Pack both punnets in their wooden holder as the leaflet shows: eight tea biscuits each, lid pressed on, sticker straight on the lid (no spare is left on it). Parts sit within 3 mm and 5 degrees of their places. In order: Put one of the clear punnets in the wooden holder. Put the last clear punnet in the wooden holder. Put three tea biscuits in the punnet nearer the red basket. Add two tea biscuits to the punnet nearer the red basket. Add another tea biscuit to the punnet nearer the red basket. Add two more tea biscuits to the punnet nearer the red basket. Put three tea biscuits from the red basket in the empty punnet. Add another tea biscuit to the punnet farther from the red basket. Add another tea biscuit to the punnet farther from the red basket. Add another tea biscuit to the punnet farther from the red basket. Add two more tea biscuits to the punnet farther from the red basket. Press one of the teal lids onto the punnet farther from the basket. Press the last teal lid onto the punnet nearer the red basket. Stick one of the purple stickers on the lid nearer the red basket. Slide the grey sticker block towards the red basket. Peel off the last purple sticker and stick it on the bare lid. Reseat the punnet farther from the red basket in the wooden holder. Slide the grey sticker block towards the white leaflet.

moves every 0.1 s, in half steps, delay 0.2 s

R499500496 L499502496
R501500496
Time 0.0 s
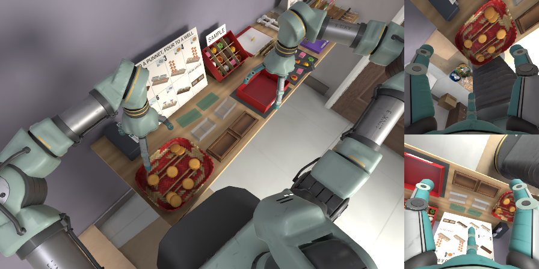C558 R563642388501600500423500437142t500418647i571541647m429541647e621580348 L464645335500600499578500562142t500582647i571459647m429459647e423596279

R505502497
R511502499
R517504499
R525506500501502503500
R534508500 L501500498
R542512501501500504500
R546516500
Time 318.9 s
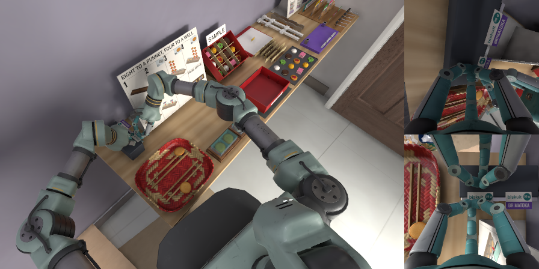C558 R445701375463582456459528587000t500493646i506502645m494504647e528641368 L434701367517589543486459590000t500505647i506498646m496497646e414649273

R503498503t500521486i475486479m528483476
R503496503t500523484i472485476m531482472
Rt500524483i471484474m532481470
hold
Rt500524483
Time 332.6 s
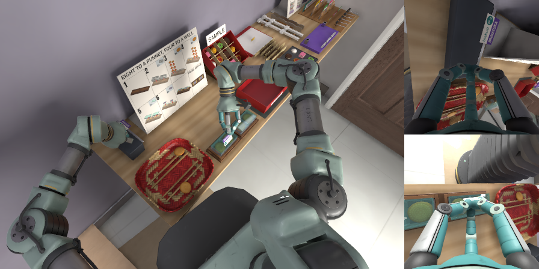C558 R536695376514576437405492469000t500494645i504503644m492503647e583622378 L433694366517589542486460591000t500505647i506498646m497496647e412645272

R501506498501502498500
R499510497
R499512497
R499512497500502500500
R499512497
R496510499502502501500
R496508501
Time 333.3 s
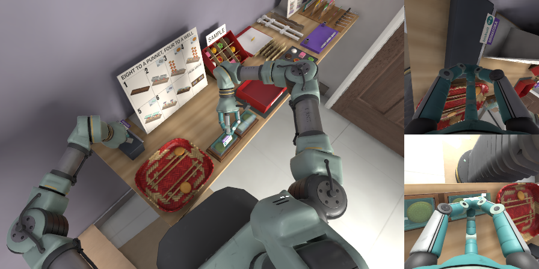C558 R536697377514576437405493470000t500494645i504503644m492503647e582624378 L433694366517589542486460591000t500505647i506498646m497496647e412645272

R496506501
R496506501503500503500
R496506501
R497506501504500506500
R498506499
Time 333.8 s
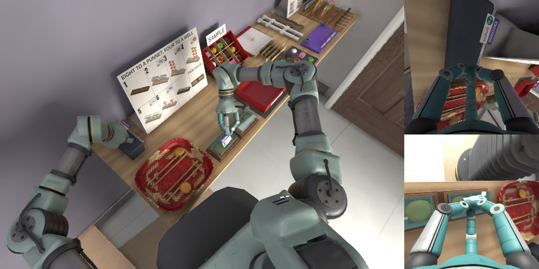C558 R535699377513577438405493471000t500494645i504503644m492503647e582624378 L433694366517589542486460591000t500505647i506498646m497496647e412645272

R498504499503500503500
R499504497503500503500
R499502497
hold
hold
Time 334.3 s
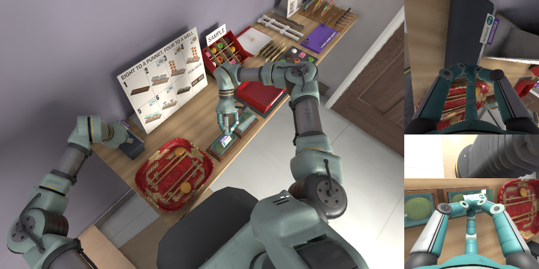C558 R534699378511579439405491470000t500494645i504503644m492503647e583625378 L433694366517589542486460591000t500505647i506498646m497496647e412645272

hold
R499502497502500501500
R499504497503500503500
R499504496506500506500
R501506496508500509500
R501506496510500509500
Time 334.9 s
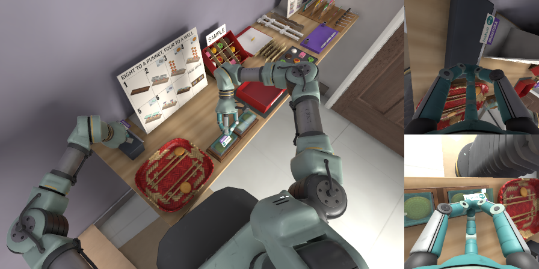C558 R534700378510580440405490470000t500494645i504503644m492503647e584625378 L433694366517589542486460591000t500505647i506498646m497496647e412645272

R501506498509500511500
R501506498511500512500
R501506496511500512500
R502506494512500514500
R504504495514500515500
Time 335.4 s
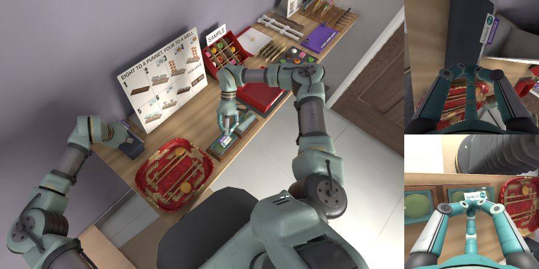C558 R534701378504584446406485469000t500494645i504503645m492503647e589625377 L433694366517589542486460591000t500505647i506498646m497496647e412645272

R504504495515500518500
R504504495515500518500
R502504492515500518500
R502502492513500517500
R504502495514500515500
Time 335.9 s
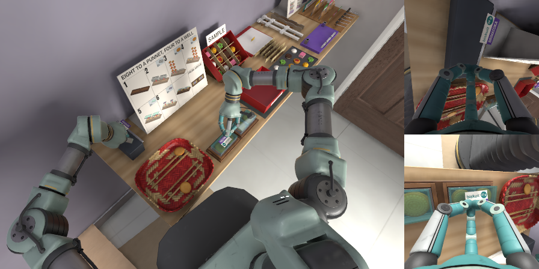C558 R535702378495589454408478468000t500494645i504503645m492503647e598626375 L433694366517589542486460591000t500505647i506498646m497496647e412645272

R504502495511500512500
R504500495509502511500
R502500494508502509500
hold
hold
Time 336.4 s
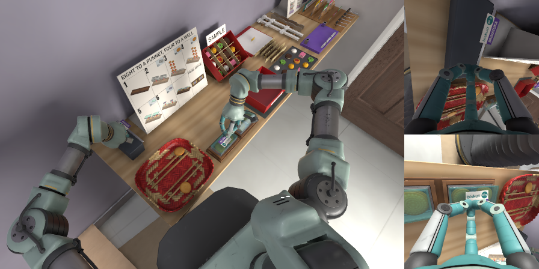C558 R535702377487591461410472466000t500494645i504503645m492503647e605626372 L433694366517589542486460591000t500505647i506498646m497496647e412645272

hold
hold
R501502498
hold
R501504498
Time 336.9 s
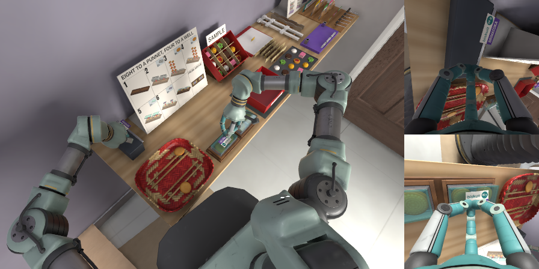C558 R535702377485592463411471466000t500494645i504503645m492503647e606627372 L433694366517589542486460591000t500505647i506498646m497496647e412645272

R501504498500502500500
R499504497
R499504497
R499504497500502500500
hold
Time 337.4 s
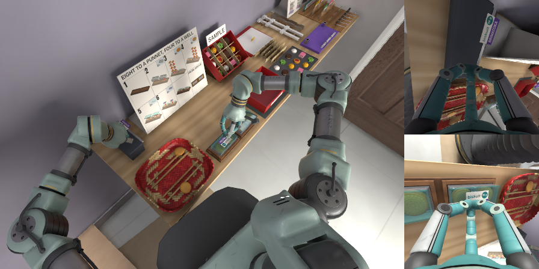C558 R535703377485591463410471466000t500494645i504503645m492503647e606627372 L433694366517589542486460591000t500505647i506498646m497496647e412645272

hold
Rt500519488i478486482m528485477
Rt500521485i475485478m531484473
Rt500524483i473483474m533483469
hold
Rm533483470
hold
R499504497
hold
R499506497
R499508497
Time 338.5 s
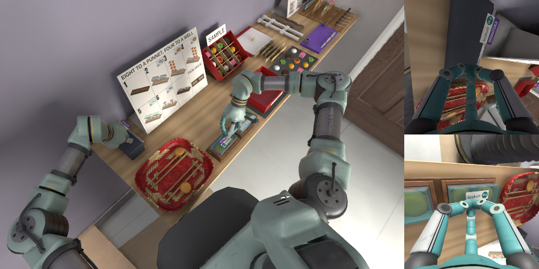C558 R535703377484591462410471467000t500494645i504503644m493502647e606627372 L433694366517589542486460591000t500505647i506498646m497496647e412645272

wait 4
R499506497
R499504497
R499502497
R499498497
R499496497
hold
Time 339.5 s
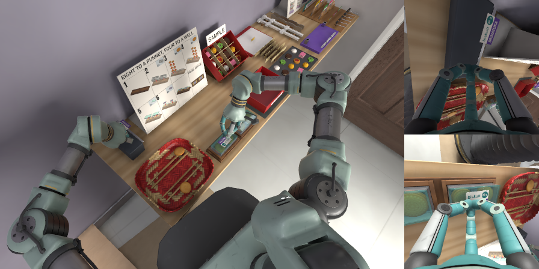C558 R535703377484591462410471467000t500494645i504503644m493502647e605627372 L433694366517589542486460591000t500505647i506498646m497496647e412645272

R499496497t500521486i475485478m531484474
Rt500516490i481488485m525487481
R501498498
hold
hold
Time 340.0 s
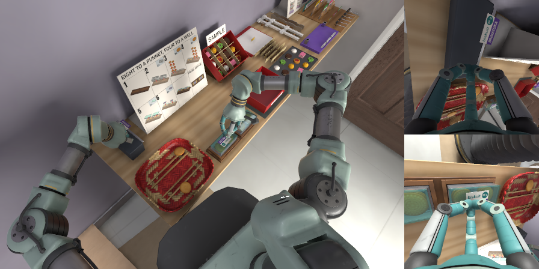C558 R535703377484591463410471467000t500494645i504503644m493502647e606627372 L433694366517589542486460591000t500505647i506498646m497496647e412645272

hold
hold
R499502497
R499504497
R499506496
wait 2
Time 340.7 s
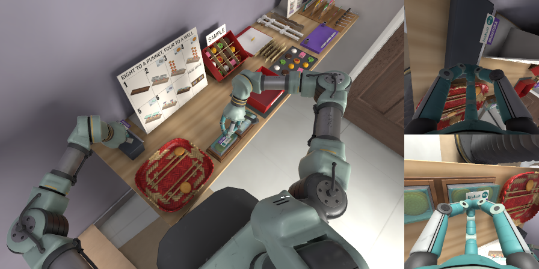C558 R535703378484591463410471467000t500494645i504503644m492502647e606627372 L433694366517589542486460591000t500505647i506498646m497496647e412645272

Rt500518488i479488483m526487479
Rt500513492i485491488m520490485
Rt500503498i496497497m508497495
Rt500496501i504502502m499503499
R499502497t500496501i505502502m498503500
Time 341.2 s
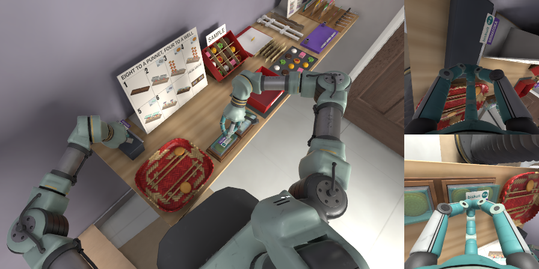C558 R535703377484591463410471467000t500494645i504503644m492502647e606627372 L433694366517589542486460591000t500505647i506498646m497496647e412645272

Rt500496501m499504500
Rt500494501i505502501m497505500
Rt500493502
Rm498505499
Rt500494502
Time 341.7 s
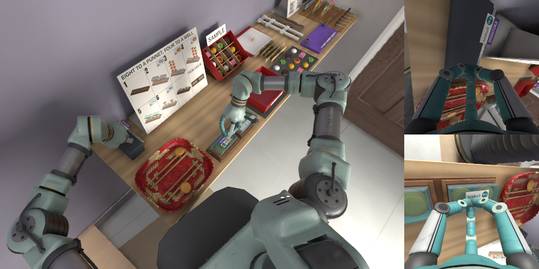C558 R535703378484591463410471467007t500489646i510506646m488505647e605627372 L433694366517589542486460591000t500505647i506498646m497496647e412645272

Rt500492502i502501500m499505500
Rt500491502m500503500
Rt500492502m500499501
R503502499502500501500
R503500499504498499500
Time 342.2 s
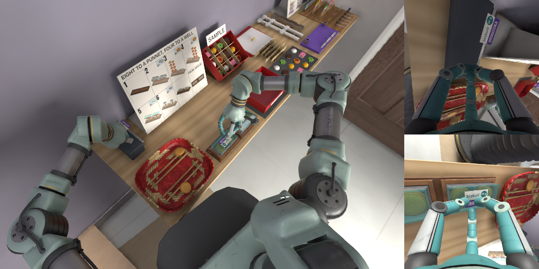C558 R534703377484591463410471467014t500486646i513507647m487510646e605627372 L433694366517589542486460591000t500505647i506498646m497496647e412645272

R503498499509496499500
R501496496511492497500
R499494496516488495500t500497502
R499492496521486494500
R499488496525482493500t500500501e484474505
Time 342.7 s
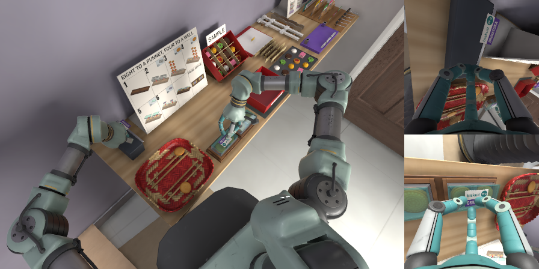C558 R535702378486593466411473464017t500481647i513507647m487508647e606626372 L433694366517589542486460591000t500505647i506498646m497496647e412645272

R499488496528480492500t500503499
R498488493530478491500t500504499
R497492491530480491500t500504498i499500499m501499499
R497494489528480492500t500506497i495497497m506496497
R498498487525482493500t500504499i498499500m502498499
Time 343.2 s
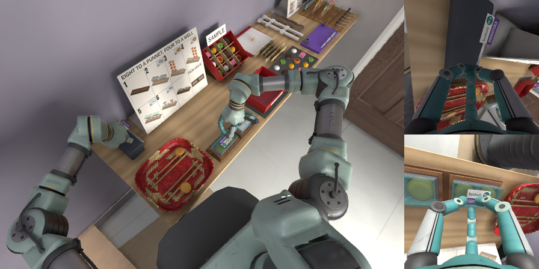C558 R535700377495599484416487447015t500484647i513507646m487508647e604621372 L433694366517589542486460591000t500505647i506498646m497496647e412645272

R500500487521484494500t500505498i495497498m506497497
R499502489516488495500t500510495i488493493m512493492
R499502491512492495500t500500501i501500501m499501501
R501502492509494497500t500501500i497498499m502499500
R500500494t500507497i490495495m509495495
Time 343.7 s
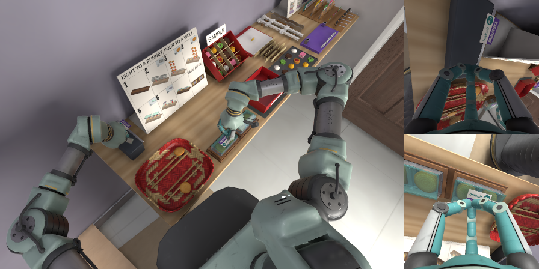C558 R535700376500600497421498438000t500491644i507503643m494503643e602620373 L433694366517589542486460591000t500505647i506498646m497496647e412645272

Rt500498501i503502502m497502502
hold
hold
R499506497i501501501m498501501
R499510497t500503499i495498498m504498498
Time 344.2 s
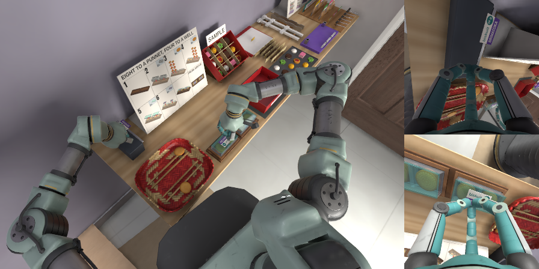C558 R535700376501600500423501437006t500489646i509505646m491505646e601619373 L433694366517589542486460591000t500505647i506498646m497496647e412645272

R499514497t500499500i499500500m499500500
R499516496t500503499i495497498m504498498
R497518495t500506497i492495495m508495496
R497520495t500509496i490494494m511494494
R499518497t500497502i503502502m497502502
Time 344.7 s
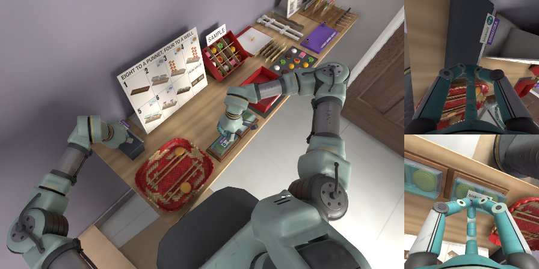C558 R534703375501600500422500437000t500491645i506503645m493504645e601620373 L433694366517589542486460591000t500505647i506498646m497496647e412645272

R499516497t500497502m497502502
R501514498m497502502
R501516496i503502501
hold
Rt500497502i504503502m498502502
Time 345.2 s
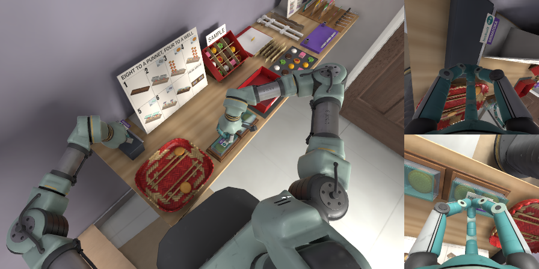C558 R534704375501600500422501437002t500491645i507504645m492504645e600621374 L433694366517589542486460591000t500505647i506498646m497496647e412645272

R501510496 L500502500
R501504496i504503502m497502502
R501500496t500496502i504503502m497503502
R498494493t500496502i504503502
R494494486t500496502m497503502
R490496478i503502502
R490502478t500501500i499499500m500499500
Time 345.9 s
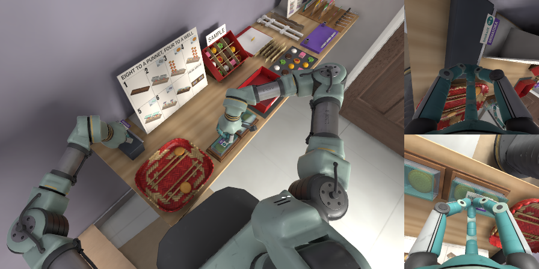C558 R534704375501600500423501437006t500489647i510506647m491506647e600621374 L433694366517589542486460591000t500505647i506498646m497496647e412645272

R493510483t500502499i498498499m501499499
R495516490
R497518495i498499499m501499499
R499518496m501500500
hold
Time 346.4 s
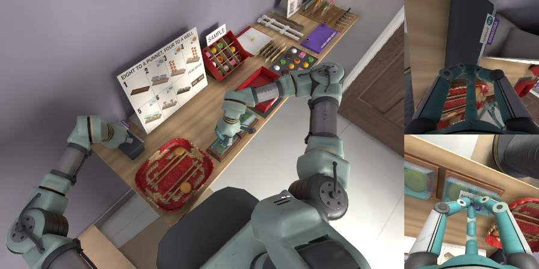C558 R532704372501600500422501437007t500489647i511505647m490506647e598621374 L433694366517589542486460591000t500505647i506498646m497496647e412645272

R501512498t500501500i499501500
R501506498
R499500496
R498496493
R492496487
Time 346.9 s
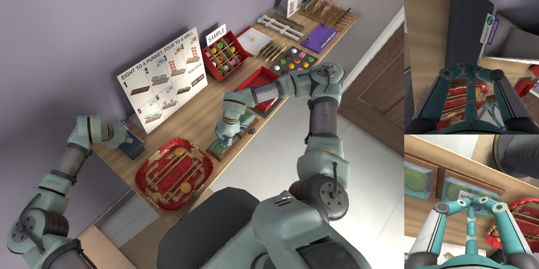C558 R532704372501600500422501437006t500489646i509505646m491505646e598621374 L433694366517589542486460591000t500505647i506498646m497496647e412645272

R487496481e482490505
R487502481
R490510486
R495516490
R498518493
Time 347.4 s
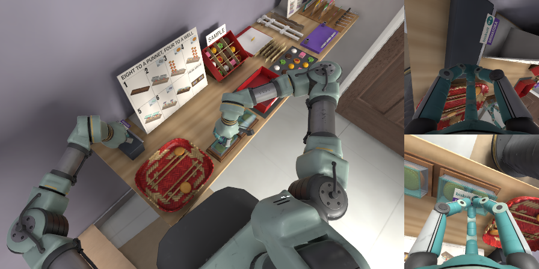C558 R530704370501600500423501437005t500489647i509506646m491506647e596621375 L433694366517589542486460591000t500505647i506498646m497496647e412645272

Rm499501500
R501518496
R501518496i501500501
Rt500500501m499501501
hold
Rm499501501
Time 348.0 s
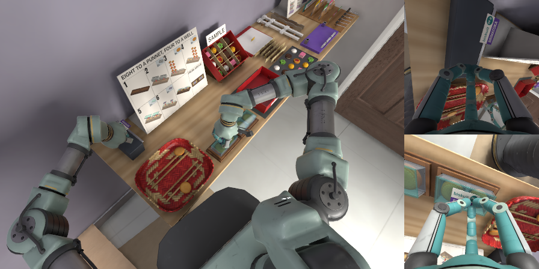C558 R530704369501600501422501437005t500489646i509505646m491505646e595621375 L433694366517589542486460591000t500505647i506498646m497496647e412645272

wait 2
R501516496 L497504503
R501514496t500499501i502501501m498502501 L493506508
R501510496497500501500 L484510518
R501504496497500503500i503501501 L479512525
R501490496494498504500m498502501 L479516525
R499472497494498506500t500498500i503502501m497502501 L483518520
R492454499493498508500t500498500i501501500m499500500 L488520511
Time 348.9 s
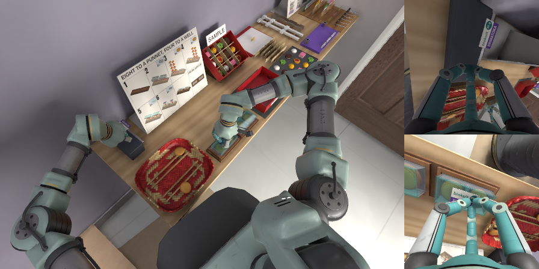C558 R530704369501600500422500437007t500489647i510506647m490506647e596621375 L430696369517589542486460591000t500505647i506498646m497496647e414645275

R481442500493500508500 L492520504
R463446503493500510500 L496522499
R448458504490498511500t500499500 L499524497
R434470508490498511500 L501524498
R428478508490498511500t500499500i501501500m499501500 L501524498
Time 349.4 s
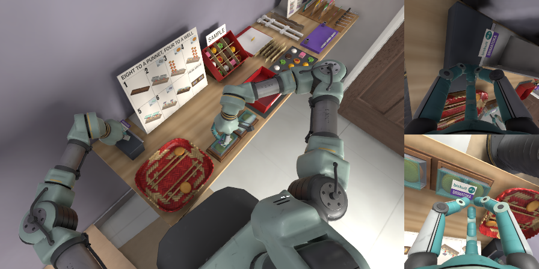C558 R526695370495600495423493437011t500487647i512507647m488507647e597618374 L428699372517589542486460591000t500505647i506498646m497496647e416647276

R424482507490498511500 L501528498
R422484508490498511500t500499500i502501500m498501500e441494513 L501534498
R423486511490498511500 L501538498
R422484513492498512500t500498500 L500542500
R422486513493498510500 L501542498m531519471
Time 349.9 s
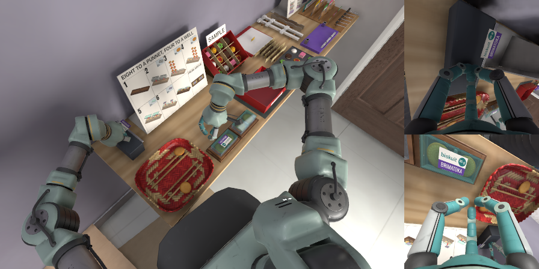C558 R512690371488598488425483436014t500485647i513507647m487508647e587617377 L428701372517589543486459590000t500506647i507498646m497497646e416648276

R420486512491500510500t500498500i501501500m499501500 L500542494
R420488512490500511500 L502542488
R420488512490500511500t500499500i502501500m498501500 L502542482
R419490510490498512500 L502540475i469514473
R420492506490498512500t500498500i502501500m498501500 L503540470
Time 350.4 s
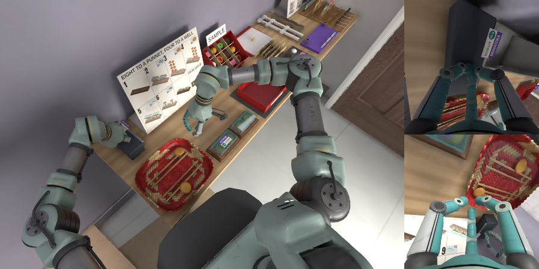C558 R496687373481596482427473437017t500483647i514508647m486508647e575618378 L429701371517588544486458590000t500507647i507500645m497499645e416649275

R419496504492498512500 L503538463m531516472
R420498500492498512500 L505538459
R420500500492498512500 L504536455t500467478
R421504498492498512500t500499500i501501500m499501500 L504536453
R419508497493500510500 L503536453
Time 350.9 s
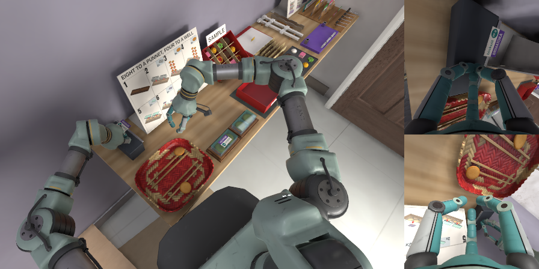C558 R480685375474593475430464438021t500481647i516509647m484509647e564621379 L429702369516588545486457589000t500510648i506503644m496503644e413649271

R419512497493500510500t500498500i502501500m498501500 L502536454
R420514495493500510500 L502536454
R420516493492498512500 L502536454
R421520490490498512500 L502536454
R421520490490498512500t500499500i501501500m499501500 L504536455
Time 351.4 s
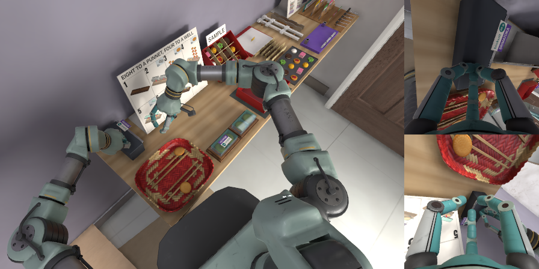C558 R466687375468590470433456440025t500479647i518510647m482510647e553625377 L429702364516588545486456589000t500510649i506503644m496503645e410650267

R423522490491500510500 L504536455
R425520491493500510500t500498500i501501500m499501500 L504536455
R432520491493500510500 L503536459
R440518491495500509500 L503536465
R454514494496500507500 L502536475
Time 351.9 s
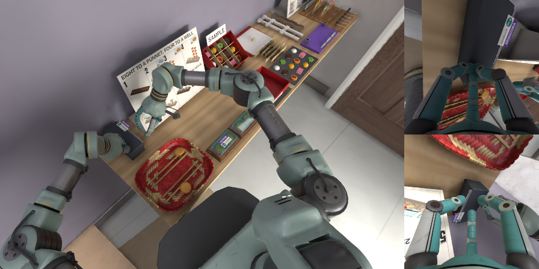C558 R449690374462585463438447442028t500478647i519511647m481511647e537633373 L429702359516588546486456589000t500510649i506503644m496503645e407650262

R468510494 L502536486
R482506496 L504536489
R492504498499500502500
hold
hold
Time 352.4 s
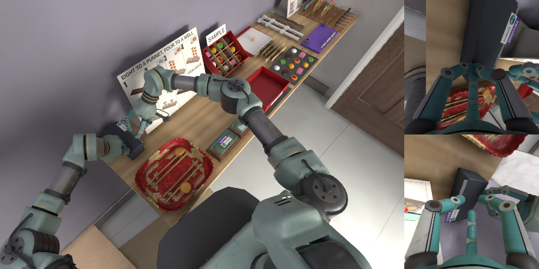C558 R441692373459582461440443444029t500477647i519511647m481511647e531635370 L429702358517588545486457589000t500510648i506503644m496503645e407650262

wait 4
R500502500
hold
hold
hold
R507502498 L502528486t500469479i471512475m531514473
R515500500 L502518486t500474484i478509483m524510482
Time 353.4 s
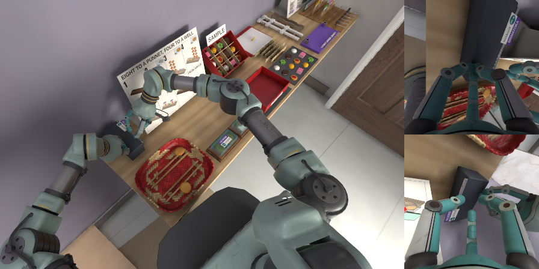C558 R441692373458582461440443444029t500477647i519511647m481511647e531636370 L429702358517588545486457589000t500510648i506503644m496502645e407650262

R528498503 L502502486t500491493i494500496m506500495
R541494503 L502486488t500499498i503495502m496494502
R549492503 L501472492496500501500t500508498i511490502m488489502
R554490503 L498460499497504503500t500502499i504494502m494493502
R556490503 L498462508494512506500t500510500i509491501m489493501
